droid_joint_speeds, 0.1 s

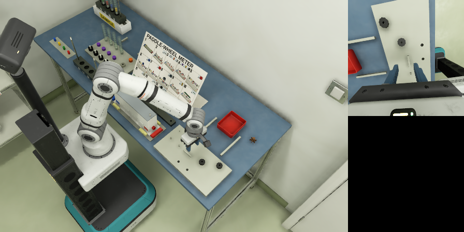R joints 54 16 108 0 56 -139, 337 -381 94, 0 0 -100, -100 8 0, 41. Torso joints 420. Base. Camera -207 -819 1356, 39 40 -83, 72 -69 0

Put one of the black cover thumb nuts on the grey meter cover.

[0.16, 0.39, -0.28, 0.07, -0.14, -0.16, 0.63, 0.000, 0.000, 0.000, 0.00]
